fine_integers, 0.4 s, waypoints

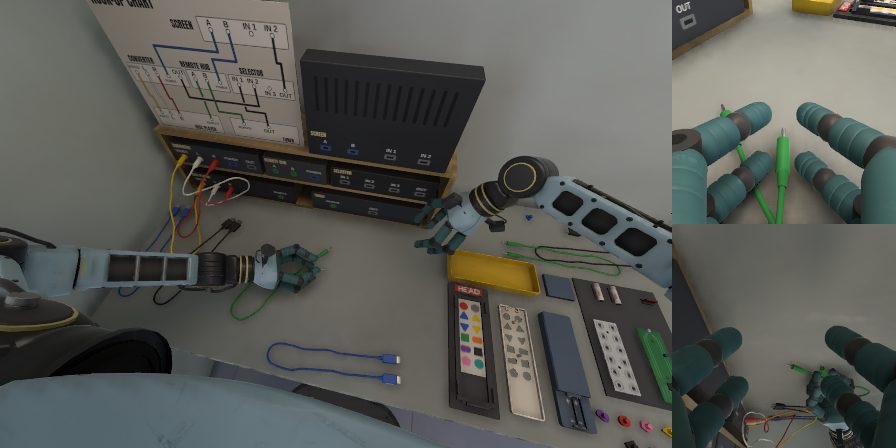R 501 -70 916, -7 50 -87, -99 -13 0, 50, tips 18 -33 131, 19 33 131, -19 33 131, -19 -33 131. L 388 166 827, 45 -83 -34, -88 -48 0, 14, tips 19 15 131, 19 -15 131, -19 -15 131, -19 15 131. Base. Head 17 54. Camera 123 22 1424, 55 17 -81, 29 -96 0
50076,-6978,91606,-20655,18055,5555,5011,1826,-3333,13095,1857,3298,13109,-1857,3291,13119,-1857,-3264,13117,38750,16583,82710,18696,-11160,13210,1437,1853,1521,13108,1857,-1537,13096,-1857,-1544,13121,-1857,1523,13084,0,0,0,2977,9505

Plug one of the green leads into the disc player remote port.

50080,-6982,91605,-20657,18058,5553,5021,1825,-3281,13116,1857,3335,13113,-1857,3288,13127,-1857,-3299,13120,38631,16644,82657,18692,-11150,13202,0,1853,673,13114,1857,-737,13102,-1857,-932,13145,-1857,796,13089,4,1,2,2972,9504
